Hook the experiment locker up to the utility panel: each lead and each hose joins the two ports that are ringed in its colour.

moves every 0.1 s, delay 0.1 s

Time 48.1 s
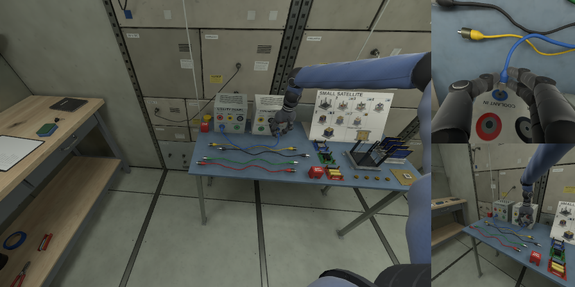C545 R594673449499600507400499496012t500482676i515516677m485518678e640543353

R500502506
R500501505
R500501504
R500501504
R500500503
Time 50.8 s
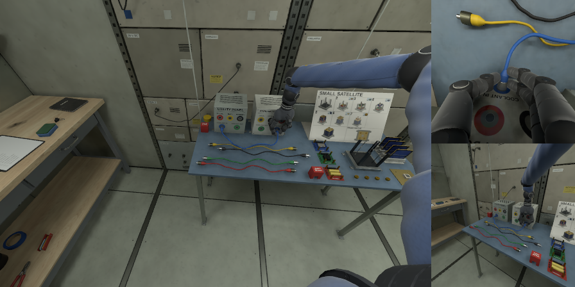C545 R594674455500600507400500495012t500483676i515516678m485518678e635545357

Rt500490501i500509501m500506500
Rt500490501i500508501m500506500
Rt500496501i500504501m500503500
R499497498i500501500
R499489496t500501500
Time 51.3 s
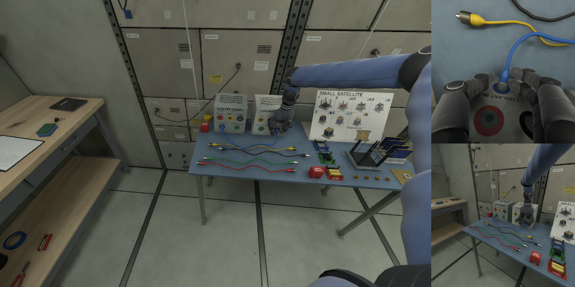C545 R594674455500600507400500495030t500473677i515525678m485525678e635545357

R499483492500502500500e506491495
R499483487500509500500e510491492
R499487481500516500500e515497489
R502493477500518500500e516500488
R502496476499518501500
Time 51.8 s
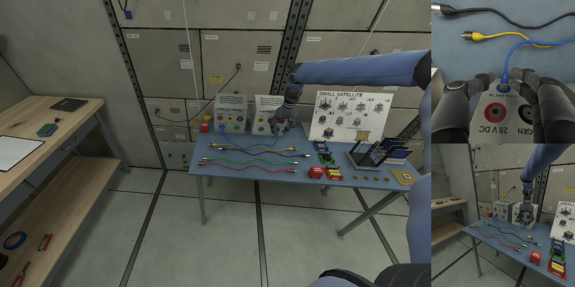C545 R595668448501600507401500511029t500474677i515525678m485525678e640542353

R502498476499519501500
R502499476499519500500
R503502475499518500500
R503502475499518501500
R503503475499519501500
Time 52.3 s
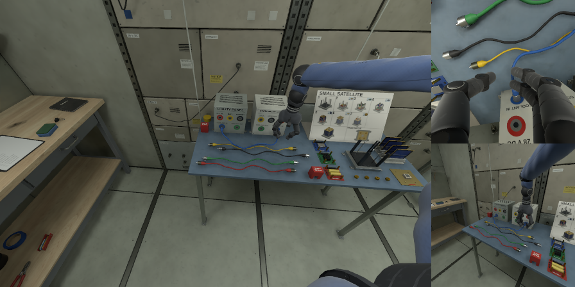C545 R597667436502600506410499544029t500474677i515525678m485525678e649542346

R502503476500518500500e513503488
R503505476499518500500
R503505476499518500500
R504505476499519501500
R503506476500519501500
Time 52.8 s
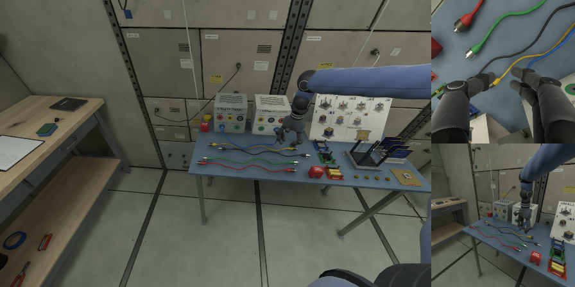C545 R599669423503600504431499572029t500474677i515525678m485525678e656544339

R504507476500518500500
R503507476499518500500
R503507476499518501500e513504486
R503508477500518501500
R503508477500518501500
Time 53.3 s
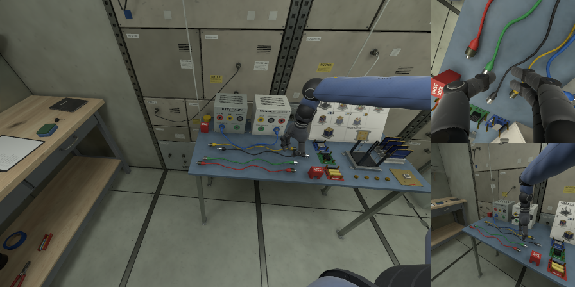C545 R601673411503600503460499592029t500474677i515525678m485525678e663549332

R504510478500519500500
R503509483500518500500
R501508489500516501500
R499504494499509501500
hold
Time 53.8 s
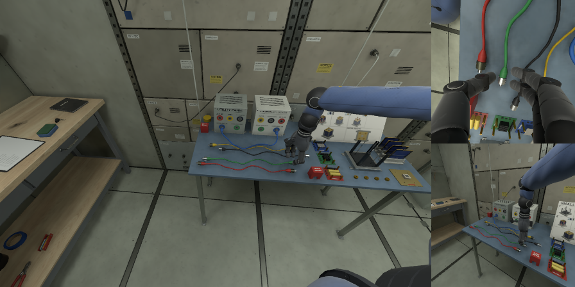C545 R603678403502600502491498600029t500474677i515525678m485525678e668553327

R499499499500500500500
hold
R500500500500501500500
R500502501500504500500
R501503501500506500500
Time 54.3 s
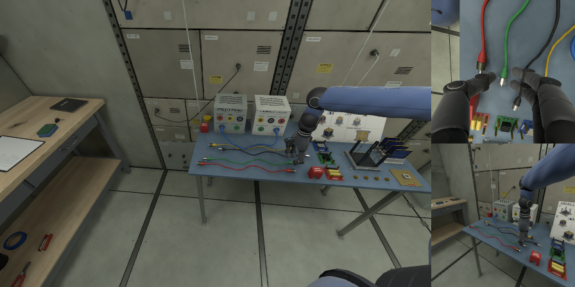C545 R603678403502600501493499600029t500474677i515525678m485525678e668553327

R502504501500507500500
R501504501500507500500e500499500
R500504500
R499504500
R499505499
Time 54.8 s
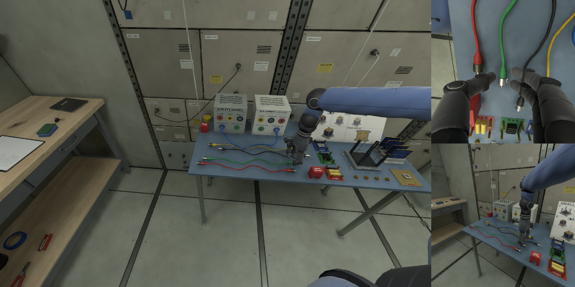C545 R604680404502600501503499600029t500474677i515525678m485525678e667553328

R499506499
R500506499
R500506499
R499505499
R499505499
